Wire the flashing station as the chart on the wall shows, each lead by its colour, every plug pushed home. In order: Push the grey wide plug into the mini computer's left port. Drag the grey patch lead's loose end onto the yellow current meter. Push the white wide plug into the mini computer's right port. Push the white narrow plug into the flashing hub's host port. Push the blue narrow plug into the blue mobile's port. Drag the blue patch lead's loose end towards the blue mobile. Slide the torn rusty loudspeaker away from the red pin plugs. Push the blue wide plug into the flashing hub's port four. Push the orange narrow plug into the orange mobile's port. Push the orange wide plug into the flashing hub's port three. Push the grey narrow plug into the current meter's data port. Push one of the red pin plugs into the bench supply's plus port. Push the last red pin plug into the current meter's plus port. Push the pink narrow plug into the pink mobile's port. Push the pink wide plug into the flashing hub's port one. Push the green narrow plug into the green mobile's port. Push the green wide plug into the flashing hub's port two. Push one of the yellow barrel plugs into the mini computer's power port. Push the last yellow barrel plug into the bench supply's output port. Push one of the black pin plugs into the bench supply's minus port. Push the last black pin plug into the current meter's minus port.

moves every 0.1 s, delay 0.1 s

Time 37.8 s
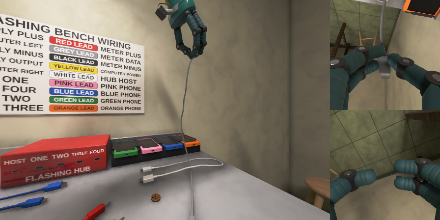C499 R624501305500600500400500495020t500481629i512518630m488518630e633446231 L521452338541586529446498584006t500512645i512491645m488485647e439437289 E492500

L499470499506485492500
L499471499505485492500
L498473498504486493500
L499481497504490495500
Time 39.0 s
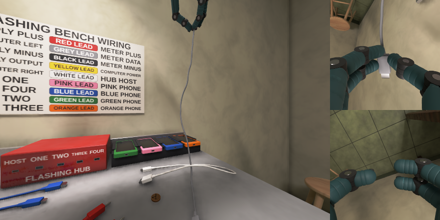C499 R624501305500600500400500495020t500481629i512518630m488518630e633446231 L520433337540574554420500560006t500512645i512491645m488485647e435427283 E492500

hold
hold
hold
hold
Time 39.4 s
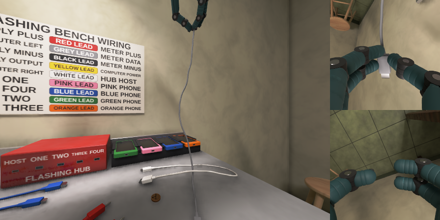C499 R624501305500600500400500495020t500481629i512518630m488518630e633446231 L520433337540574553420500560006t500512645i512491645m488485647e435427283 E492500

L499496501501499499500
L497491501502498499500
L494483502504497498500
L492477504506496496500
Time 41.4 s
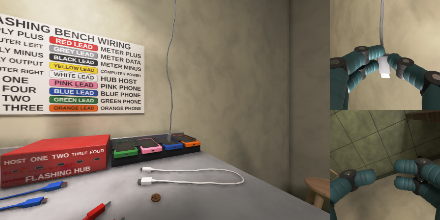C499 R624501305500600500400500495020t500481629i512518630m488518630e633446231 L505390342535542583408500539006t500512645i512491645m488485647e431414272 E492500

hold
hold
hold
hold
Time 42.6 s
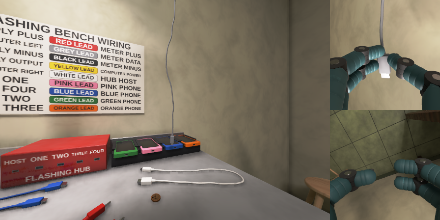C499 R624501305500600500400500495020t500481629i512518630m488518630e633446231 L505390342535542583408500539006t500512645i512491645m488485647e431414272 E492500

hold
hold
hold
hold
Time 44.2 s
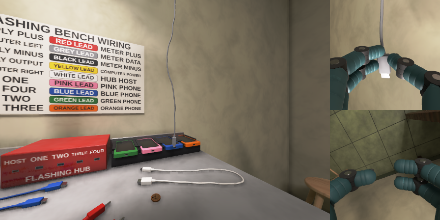C499 R624501305500600500400500495020t500481629i512518630m488518630e633446231 L505390342535542583408500539006t500512645i512491645m488485647e431414272 E492500

hold
hold
hold
hold
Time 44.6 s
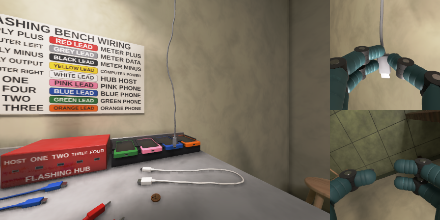C499 R624501305500600500400500495020t500481629i512518630m488518630e633446231 L505390342535542583408500539006t500512645i512491645m488485647e431414272 E492500

hold
hold
hold
hold
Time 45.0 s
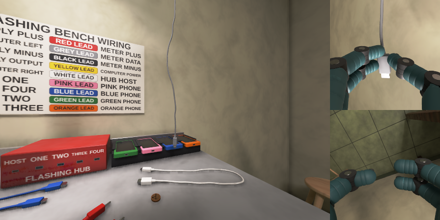C499 R624501305500600500400500495020t500481629i512518630m488518630e633446231 L505390342535542583408500539006t500512645i512491645m488485647e431414272 E492500

hold
hold
hold
hold
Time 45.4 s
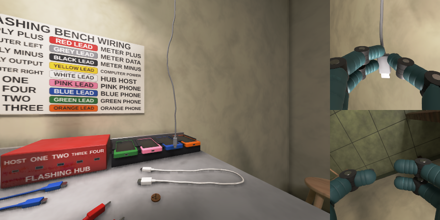C499 R624501305500600500400500495020t500481629i512518630m488518630e633446231 L505390342535542583408500539006t500512645i512491645m488485647e431414272 E492500

hold
hold
L498499500
L495498500
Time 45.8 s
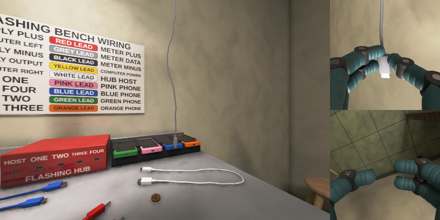C499 R624501305500600500400500495020t500481629i512518630m488518630e633446231 L505390342535542583408499539006t500512645i512491645m488485647e430414272 E492500

L490496500501500499500
L485493501501501499500
L479491502502501499500
L476490503502501499500
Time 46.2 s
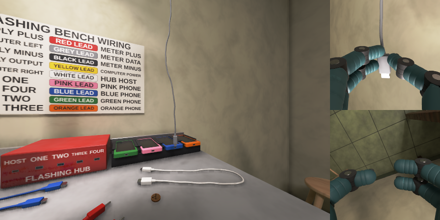C499 R624501305500600500400500495020t500481629i512518630m488518630e633446231 L500388342536541584408500540006t500512645i512491645m488485647e428414272 E492500

L474489503502501499500
L472488503502501499500
L471488504502501499500
L471488505502501499500
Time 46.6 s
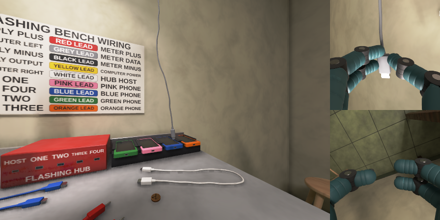C499 R624501305500600500400500495020t500481629i512518630m488518630e633446231 L488383343538538585409500541006t500512645i512491645m488485647e420415271 E492500

L470489504502501499500
L470491503
L469493503501501500500
L469495503501502500500
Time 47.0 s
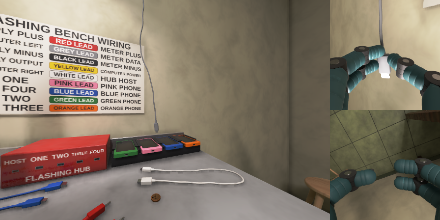C499 R624501305500600500400500495020t500481629i512518630m488518630e633446231 L473378345540535585410500543006t500512645i512491645m488485647e413417269 E492500

L469497504500503500500
L469498505
L468500504499502501500
L467501502499502501500
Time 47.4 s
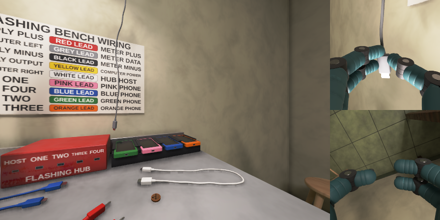C499 R624501305500600500400500495020t500481629i512518630m488518630e633446231 L461377347542535583411500545006t500512645i512491645m488485647e408419268 E492500

L467501502500502500500
L467500502500503500500
L468499502
L468499501499502500500
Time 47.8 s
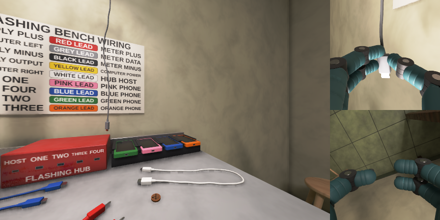C499 R624501305500600500400500495020t500481629i512518630m488518630e633446231 L447378347546536581413500549006t500512645i512491645m488485647e403421266 E492500

L469500501499502501500
L471500502499502501500
L476500502
L483500501500501500500
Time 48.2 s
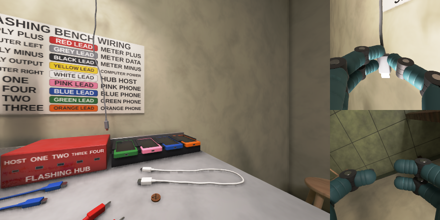C499 R624501305500600500400500495020t500481629i512518630m488518630e633446231 L433378348548538579414500552006t500511644i512492645m488485647e401421265 E492500

L488500501500501500500i500505498m500510496
L492499501t500494497i500505498
Lt500504504i500498503m500498503
L499500500500500500500m500498503
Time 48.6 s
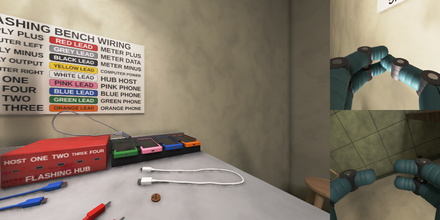C499 R624501305500600500400500495020t500481629i512518630m488518630e633446231 L429377348549537579415500553000t500503641i512496643m488495643e402420264 E492500

Lt500503504i500499503m500500503
Lt500502501i500499501m500499501
Lt500494497i500505498m500505498 E501500
Lt500487493i500510495m500510495 E513500
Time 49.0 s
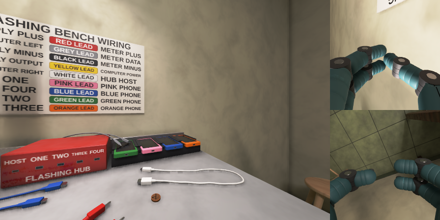C499 R624501305500600500400500495020t500481629i512518630m488518630e633446231 L429377348549538579415500553000t500507645i512494646m488494647e402420264 E492500

Lt500485493i500512495m500512495 E540500
Lm500510495 E574500
E604500
E623500
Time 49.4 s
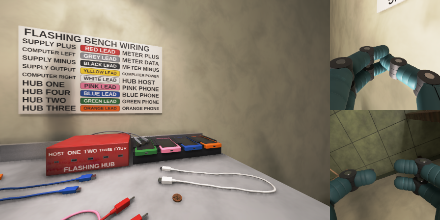C499 R635500284500600500400500509020t500481629i512518630m488518630e633445210 L448377356560538571424500565000t500502643i512497645m488497645e409419277 E503500

E626500
E612500
E585500
hold
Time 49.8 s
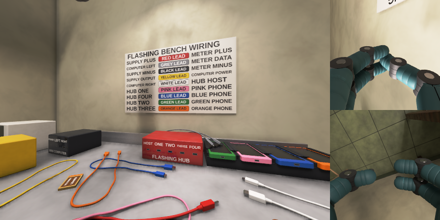C499 R645500208500600500418500558020t500481629i512518630m488518630e607445144 L519376363587538531466500594000t500502643i512497645m488497645e446419313 E533500

hold
hold
hold
hold
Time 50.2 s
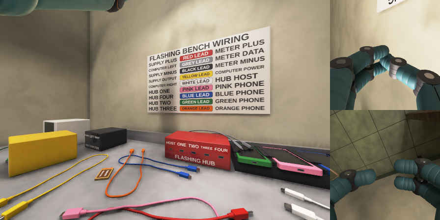C500 R639502186500600500428500570020t500481629i512518630m488518630e591448129 L539379359591538517482500598000t500502643i512497645m488497645e459422322 E540500

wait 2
B501499499
B505494491
B512486480
B519478469
B522473463
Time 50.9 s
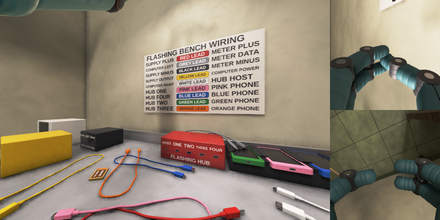C500 R640502184500600500429500571020t500481629i512518630m488518630e592448128 L541379359592537516483500599000t500502643i512497645m488497645e462422323 E540500

B523471461
R500500500500501500500 B521474464
B517480472
R498499500 B509489484
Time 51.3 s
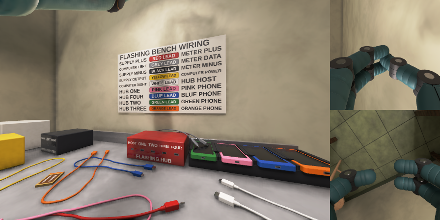C500 R638506184500600500430500572020t500481629i512518630m488518630e588451128 L542382359591538515484500599000t500502643i512497645m488497645e460425324 E540500

hold
hold
hold
hold
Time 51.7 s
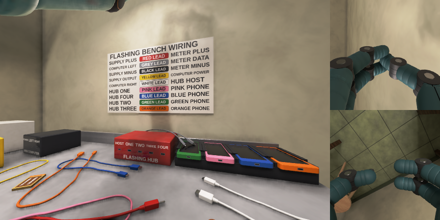C500 R639500187500600500430500571020t500481629i512518630m488518630e590445130 L541377361591537516482500598000t500502643i512497645m488497645e460419325 E540500

hold
hold
hold
hold
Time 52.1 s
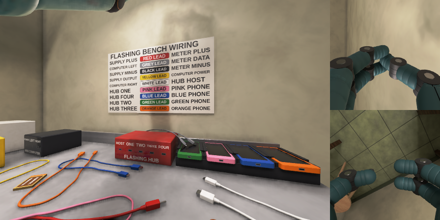C500 R639500187500600500430500571020t500481629i512518630m488518630e590445130 L542377361591538516483500598000t500502643i512497645m488497645e461419325 E540500

hold
hold
L501507499500501502500t500491495i500508496m500508496
L500515498500502505500t500502499i500498499m500498499
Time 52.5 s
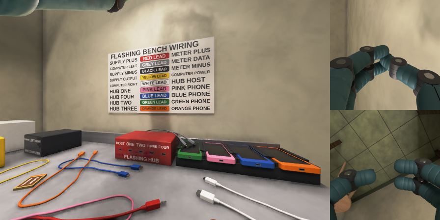C500 R639500187500600500430500571020t500481629i512518630m488518630e590445130 L542377361591538516483500598000t500502643i512497645m488497645e461419325 E540500

L499528498501504509500t500515502i500487501m500487501
L498539496501506512500t500520502i500483501m500482501
L498546495501507514500i500484501
L498548495501508515500
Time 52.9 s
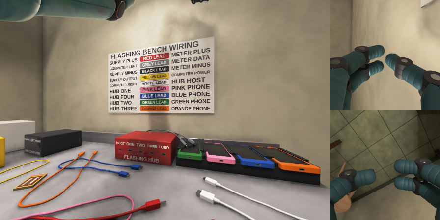C500 R639500187500600500430500571020t500481629i512518630m488518630e590445130 L541389360587548512488497599008t500513645i512488646m488488646e459424329 E540500

L499549495501508516500
L500549495501507516500
L501548496501507516500
L501546496501507515500
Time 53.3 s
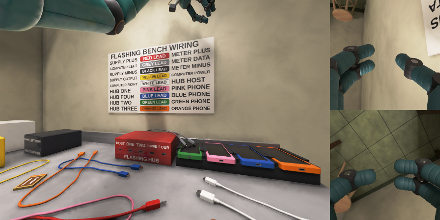C500 R639500187500600500430500571020t500481629i512518630m488518630e590445130 L540413357572569503502493600027t500523645i512478646m488479646e458433334 E540500

L501546495501508515500
L500546494501508516500
L499548494502507516500
L499550494502507516500
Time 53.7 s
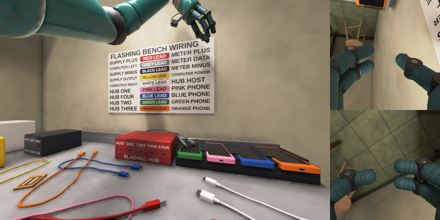C500 R639500187500600500430500571020t500481629i512518630m488518630e590445130 L540431355557582498513493599027t500523645i512478646m488478646e459437336 E540500

L499550496501507515500
L501548496501507515500
L500547496501508516500e506506501
L499545496501508516500e505503500
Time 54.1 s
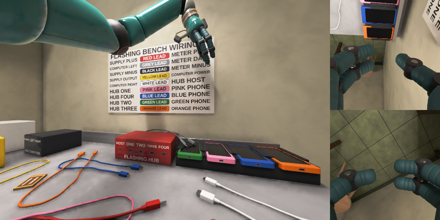C500 R639500187500600500430500571020t500481629i512518630m488518630e590445130 L539454353536593495525495597027t500523645i512478646m488478646e461444339 E540500

L498542499501507515500e509502500
L500539502502507515500e515502499
L501537505502508516500e519501496
L501531507502508516500e521495493
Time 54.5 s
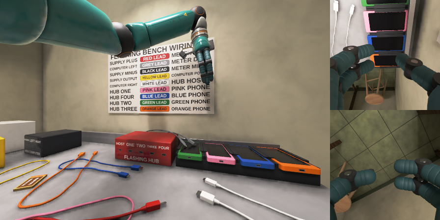C500 R639500187500600500430500571020t500481629i512518630m488518630e590445130 L538473352512599495536500593027t500523645i512478646m488478646e465445339 E540500

L499529508502508516500e523496493
L499526506503508515500e523494492
L500534506502508516500e526498490
L501533507502508516500e528506491
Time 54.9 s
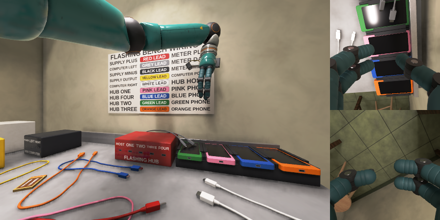C500 R639501187500600500430500571020t500481629i512518630m488518630e590446130 L537489356485599498548509587027t500523645i512478646m488478646e478444334 E540500

L501531508503508516500e530512492
L501530509503508515500e530509489
L499535509502508514500e528515491
L498534507502507513500
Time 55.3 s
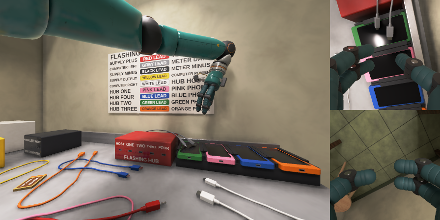C500 R639500187500600500430500571020t500481629i512518630m488518630e590445130 L537501359464593504554518582027t500523645i512478646m488478646e488447331 E540500

L492535506502505509500
L487534505501502504500
L487526504
L491515503
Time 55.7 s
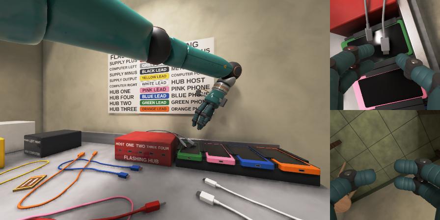C500 R639501187500600500430500571020t500481629i512518630m488518630e590445130 L533516362452587509557524578027t500523645i512478646m488478646e492455331 E540500

L496507501501500500500
hold
hold
hold
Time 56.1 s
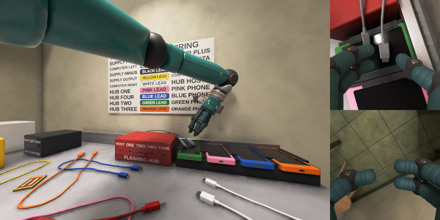C500 R639501187500600500430500571020t500481629i512518630m488518630e590445130 L531520363452587509557523579027t500523645i512478646m488478646e490456333 E540500

L498502500499500500500
L497506500
L495511500500499501500
L493513500500498501500
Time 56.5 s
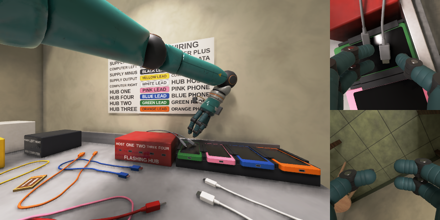C500 R639501187500600500430500571020t500481629i512518630m488518630e590445130 L530522363452587509557524579027t500523645i512478646m488478646e489457333 E540500

L493514500
L494512500
L495508500
L497504500
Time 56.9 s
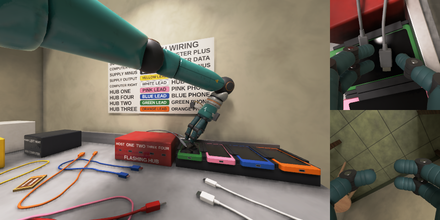C500 R639501187500600500430500571020t500481629i512518630m488518630e590445130 L527528363451587508556524579027t500523645i512478646m488478646e487459335 E540500

L499502500
hold
hold
hold
L499501502
